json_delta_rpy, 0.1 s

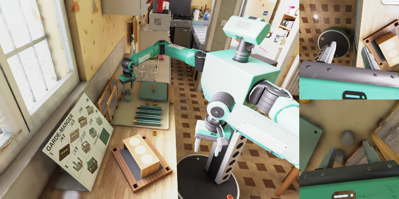R 511 -507 123, 2 -7 -100, 97 25 0, 66. L 483 301 299, 0 -1 -100, 77 -64 0, 63. Base. Camera 896 623 837, -37 -74 -56, -90 43 4

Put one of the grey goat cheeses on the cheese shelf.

{"right": {"position": {"x": -0.9, "y": -4.1, "z": 0.0}}}
